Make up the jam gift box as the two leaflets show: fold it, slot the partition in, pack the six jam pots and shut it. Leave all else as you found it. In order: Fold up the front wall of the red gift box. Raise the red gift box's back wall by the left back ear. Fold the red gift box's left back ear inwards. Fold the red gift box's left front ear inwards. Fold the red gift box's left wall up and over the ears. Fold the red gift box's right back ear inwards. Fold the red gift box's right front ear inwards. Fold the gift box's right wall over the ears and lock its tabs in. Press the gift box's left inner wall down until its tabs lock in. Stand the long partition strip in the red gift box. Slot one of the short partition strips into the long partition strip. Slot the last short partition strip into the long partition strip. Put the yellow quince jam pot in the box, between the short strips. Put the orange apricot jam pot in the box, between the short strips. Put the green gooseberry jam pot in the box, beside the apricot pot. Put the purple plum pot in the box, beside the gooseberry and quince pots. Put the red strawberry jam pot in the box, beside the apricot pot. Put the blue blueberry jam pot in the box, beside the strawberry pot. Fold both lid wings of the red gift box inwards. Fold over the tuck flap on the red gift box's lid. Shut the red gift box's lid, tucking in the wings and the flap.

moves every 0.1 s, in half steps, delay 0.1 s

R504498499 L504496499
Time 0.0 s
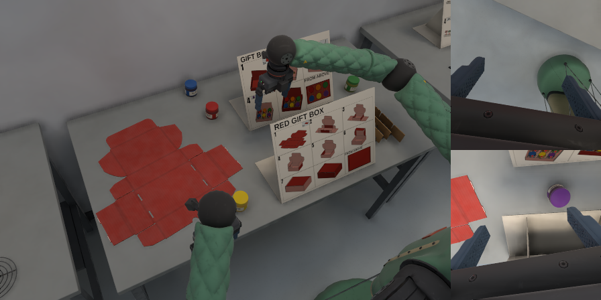C552 R548720469500600500582500558110e665706493 L501732341500600500582500558110e500729227

E490501
E466503
R502496500 L502498498 E433506
E399509
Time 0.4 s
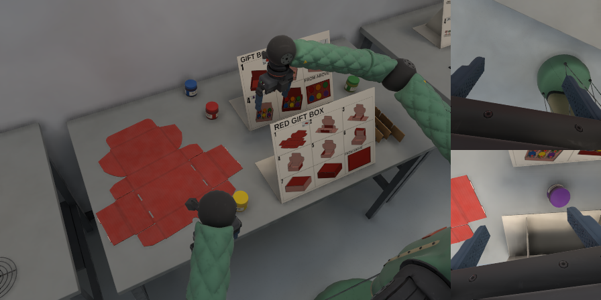C552 R548720469500600500582500558110e665706493 L501732341500600500582500558110e500729227

E377512
E370512
E379512
E403509
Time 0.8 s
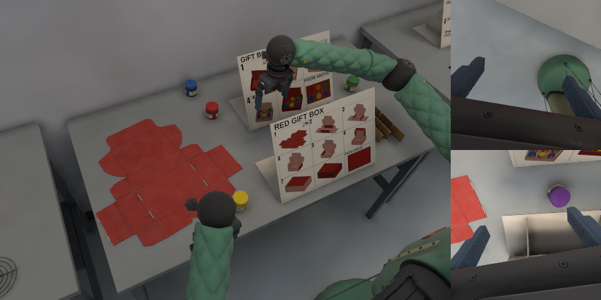C552 R548720469500600500582500558110e665706493 L501732341500600500582500558110e500729227

E438506
hold
hold
hold
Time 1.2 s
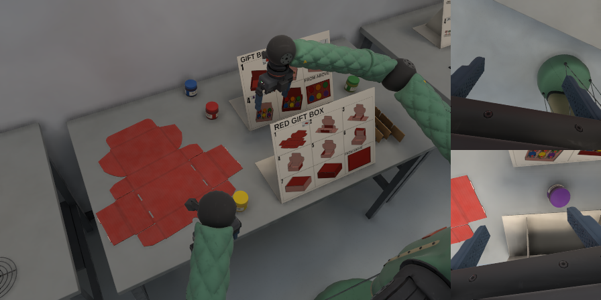C552 R548720469500600500582500558110e665706493 L501732341500600500582500558110e500729227

hold
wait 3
R503494499 L503492499
R503486499e490494497 L503486499e500478500
R503478499e490486497 L503478499e500472500
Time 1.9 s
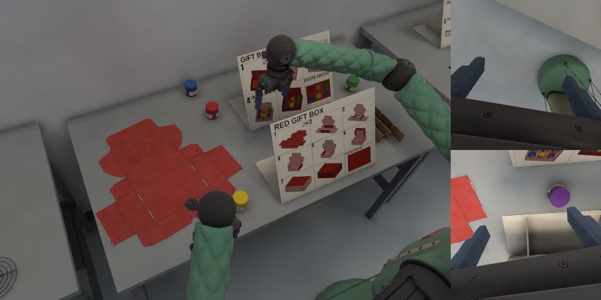C552 R548719469500600500582500558110e664705493 L501731341500600500582500558110e500728227

R505472499e492478498 L505472499e500466500
R505466499e490472497 L505466499e500458500
R503456499e490462497 L503456499e500448500
R503450499e489458496 L503450499e500442500
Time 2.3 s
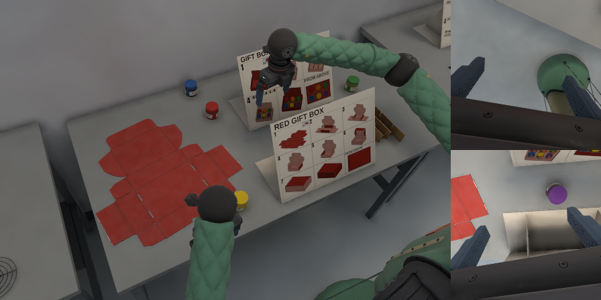C552 R548712469500600500582500558110e665698493 L501724341500600500582500558110e500721227

R503444499e489456496 L503444499e501436498
R503442499e487456495 L504442498e499434497
R503448499e489458496 L503446499e501438498
R503452499e489460496 L503452499e500444500
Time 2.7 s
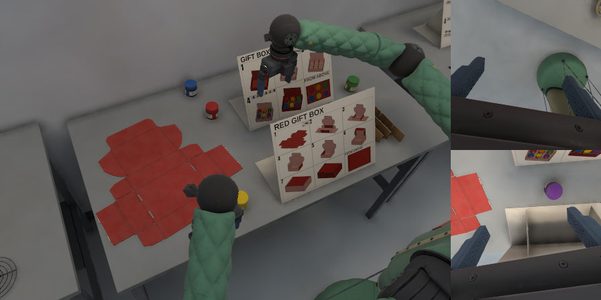C552 R548700469500600500582500558110e664687493 L501712341500600500582500558110e500710227

R503454499e490460497 L503454499e500446500
R503454499e490460497 L504454498e500446500
R503454499e490460497 L504452498e500444500
R504454500e490460497 L503452499e500444500
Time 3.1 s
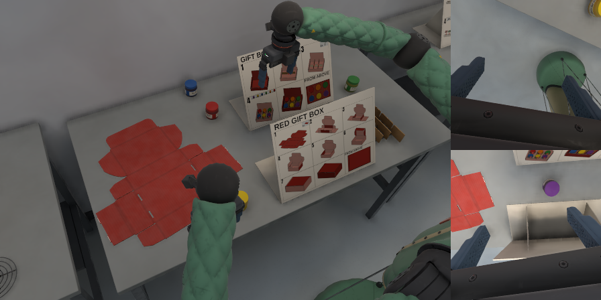C552 R548691469500600500582500558110e664678493 L501703341500600500582500558110e500700227

R504452500e490460497 L503452499e500442500
R503450499e489458496 L504452500e501442498
R504450498e489458496 L505450499e500442500
R504450498e489458496 L504450498e500442500
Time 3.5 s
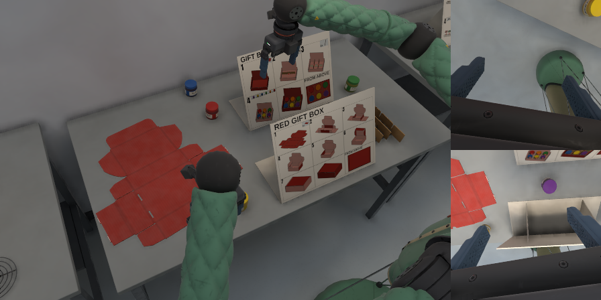C552 R548681469500600500582500558110e665668493 L501693341500600500582500558110e500691227

R503450499e489458496 L504450498e501440498
R503450499e489458496 L503450499e501438498
R503452499e489458496 L503450499e500440500
R504452500e489458496 L503452499e500442500
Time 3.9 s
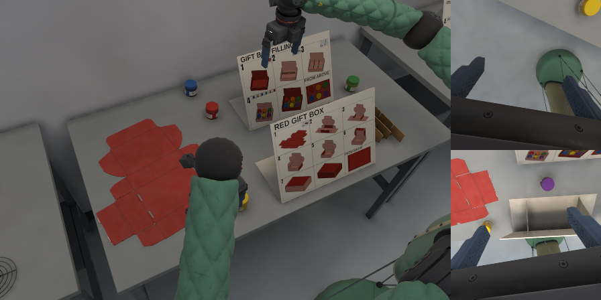C552 R548671469500600500582500558110e665658493 L501683341500600500582500558110e500680227

R504452500e489460496 L505452499e500442500
R503456499e489462496 L505454499e500446500
R504454498e487460495 L504452498e500444500
R504458498e489466496 L503460499e501448498
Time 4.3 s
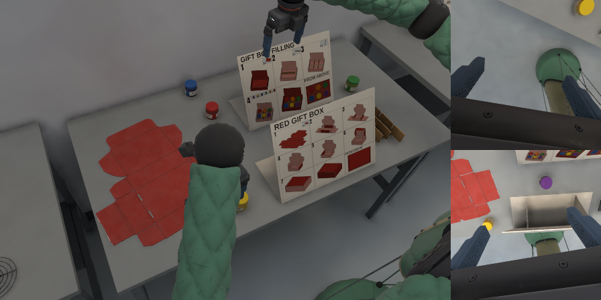C552 R548661469500600500582500558110e665648493 L501673341500600500582500558110e500671227

R503456499e489464496 L503458499e501446498
R503456499e489462496 L504454498e500444500
R504454500e489460496 L505452499e500442500
R505454499e489462496 L505454499e500440500
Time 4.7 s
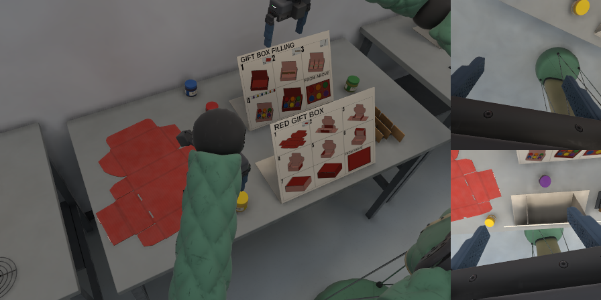C552 R548653469500600500582500558110e665640493 L501665341500600500582500558110e500663227

R505454499e487462495 L503456499e501442498
R503460499e487468495 L503462499e500450500
R503462499e487468495 L504460498e500450500
R503464499e487470495 L504462498e500452500
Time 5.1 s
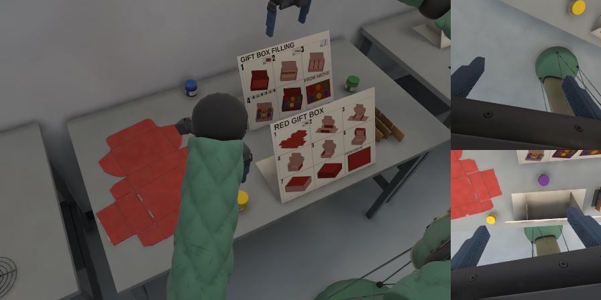C552 R548644469500600500582500558110e665631493 L501656341500600500582500558110e500654227

R504468500e489476496 L505468499e500456500
R505472499e488478497 L504472500e500460500
R504478498e488478497 L503478499e500466500
R503486499 L504486498
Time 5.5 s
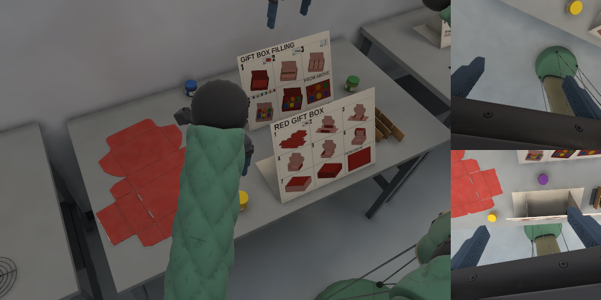C552 R548639469500600500582500558110e665625493 L501651341500600500582500558110e500649227

hold
hold
hold
hold
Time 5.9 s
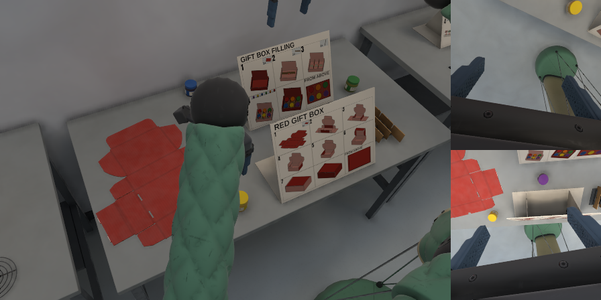C552 R547639469500600500582500558110e665625493 L501651341500600500582500558110e500649227

L505494499
B500501500
B500503499
B500506499
B500510498
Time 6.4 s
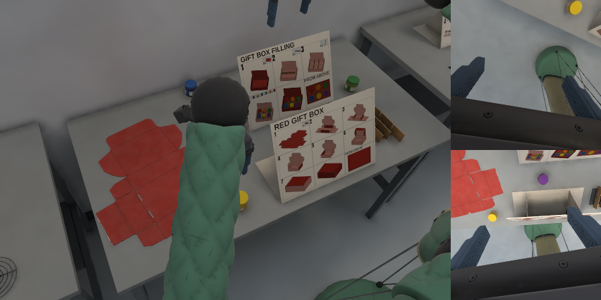C552 R547638469500600500582500557110e664625492 L501650341500600500582500558110e498649226

B501513497
R502496497 B501515497
B500518497
B500521496
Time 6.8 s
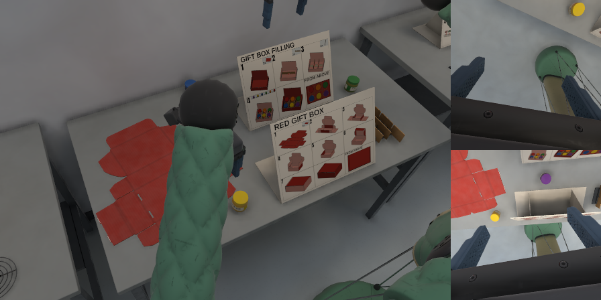C552 R543638466500600500582500557110e660625489 L496651339500600500582500557110e492649224

B501523495
B501526495
B501529495
B501531494
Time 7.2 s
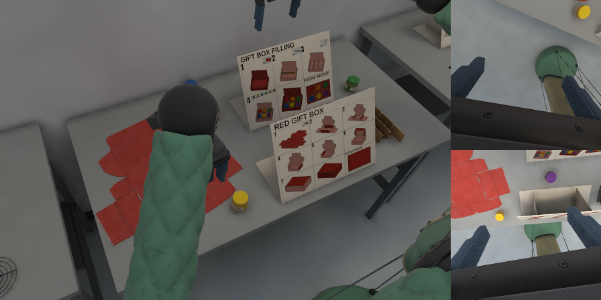C552 R537638462500600500583500556110e653625483 L488650335500600500583500556110e481649221

B501533493
B501536493
B501538492
B501540492
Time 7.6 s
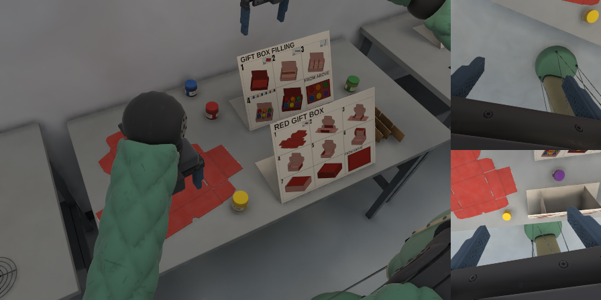C552 R527638457500600500584500554110e644625475 L475650331500600500584500554110e466649217

B502542492
B502543492
B501544491
B501546491
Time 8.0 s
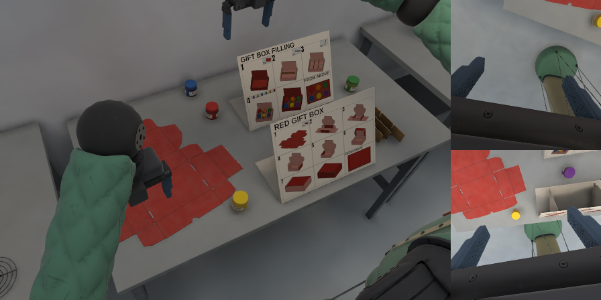C552 R515638450500600500586500552110e633625465 L460651326500600500585500552110e448649212

B502547491
B502549490
B502550490
B502550490
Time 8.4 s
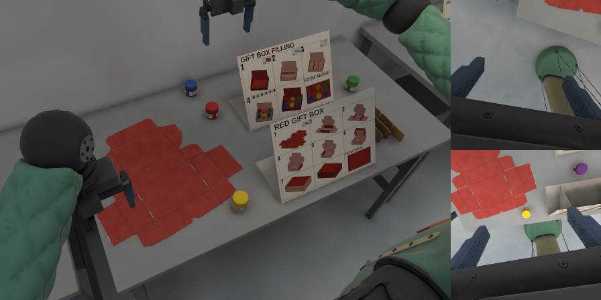C552 R502638444500600500587500549110e619625455 L443650321500600500587500549110e428649207

B502551490
B502552490
B502552490
B501551490
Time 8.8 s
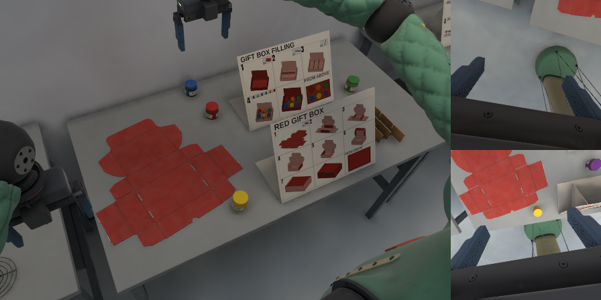C552 R487638437500600500589500546110e605625445 L425650316500600500588500547110e406649203

B501551490
B502552490
B502552490
B502551490
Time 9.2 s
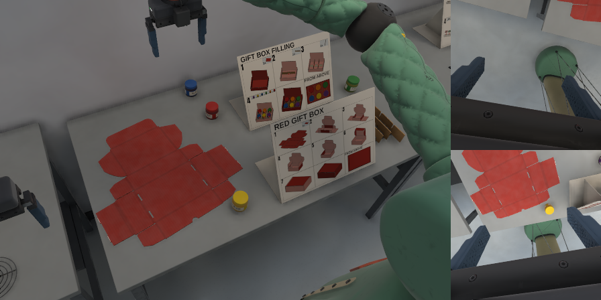C552 R473638430500600500590500544110e590625435 L406650311500600500590500544110e383648199

B502548490
B502548490
B501547491
B501547490
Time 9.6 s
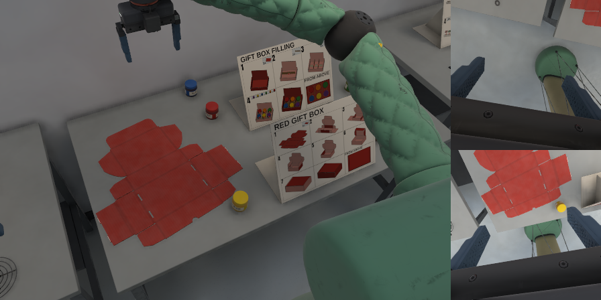C552 R458638425500600500591500541110e576625426 L388650308500600500591500541110e363648196

B502545491
B502543492
B501542492
B501539492
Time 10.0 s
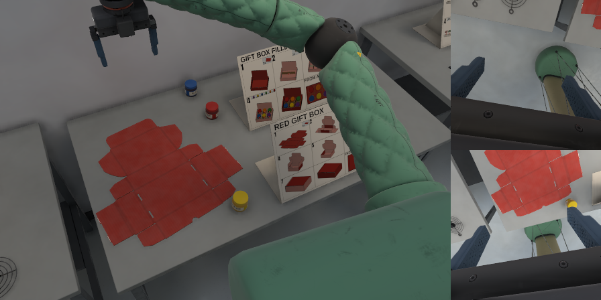C552 R445638420500600500592500539110e563625418 L372651305500600500592500539110e344648194

B502537492
B501536493
B501533494
B501531494
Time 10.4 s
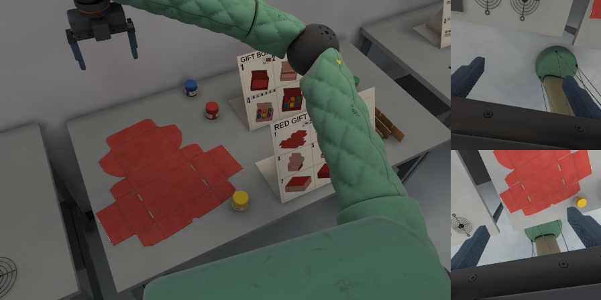C552 R434638417500600500593500537110e553625412 L359650303500600500593500537110e328648193

B501528494
B501525495
B501524495
B500521496
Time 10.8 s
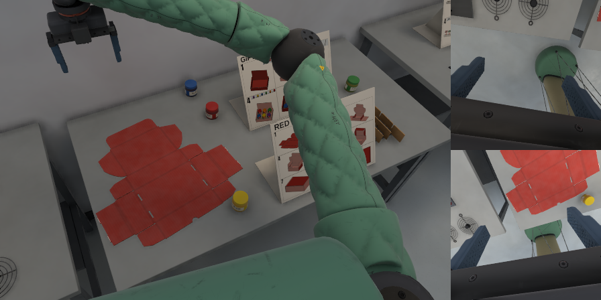C552 R425638414500600500594500535110e545625408 L348650302500600500594500535110e317648192

B500517497
B501514497
B501512497
B500509498
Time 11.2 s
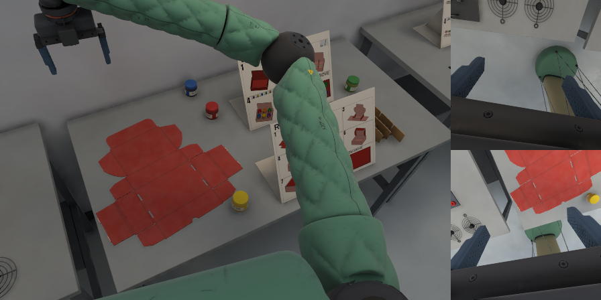C552 R421638412500600500594500534110e540625405 L342650301500600500594500534110e310648192

B500506499
hold
hold
hold
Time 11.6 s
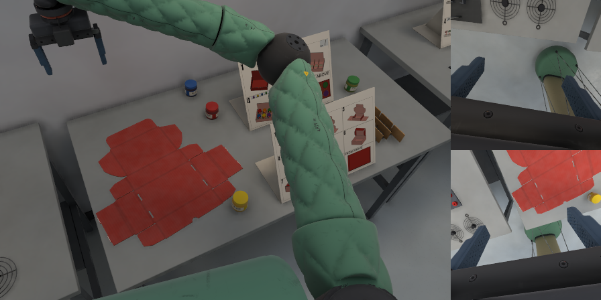C552 R419638412500600500594500534110e539625405 L340650301500600500594500534110e309648191

hold
hold
hold
E500504
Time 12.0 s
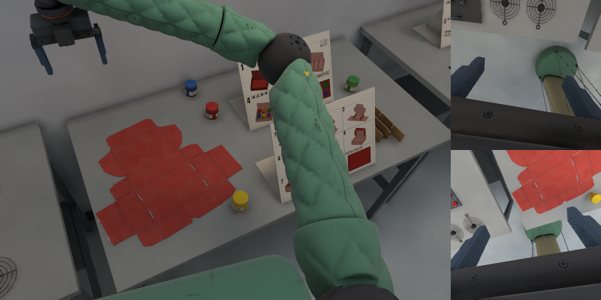C552 R419638412500600500594500534110e539625405 L341650301500600500594500534110e309649191

E497522
E492548
E489568
E489566
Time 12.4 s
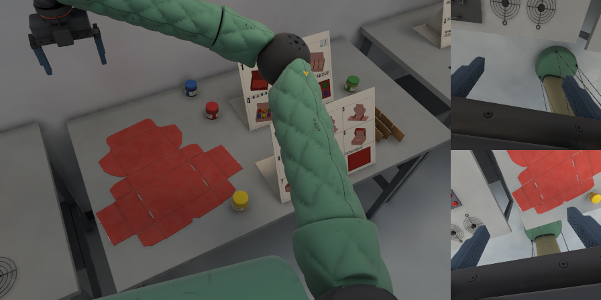C552 R419638412500600500594500534110e539625405 L341650301500600500594500534110e309649191

E492545
hold
hold
hold
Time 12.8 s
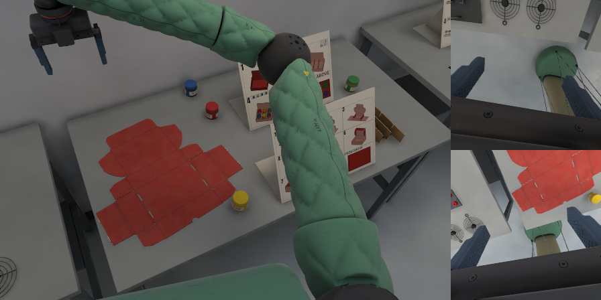C552 R419638412500600500594500534110e539625405 L341650301500600500594500534110e309649191

hold
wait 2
R504498499
R506504501
R509522504500498502500e500504500
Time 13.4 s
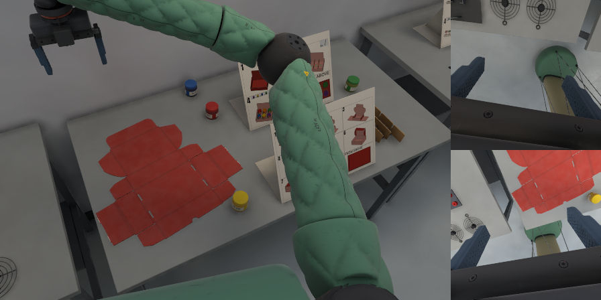C552 R419639412500600500594500534110e539625405 L341650301500600500594500534110e309649191

R514544511502494502500e514502501
R521566519502492502500e528504504
R530588523499490504500e540504504
R542614525499488506500e554506503
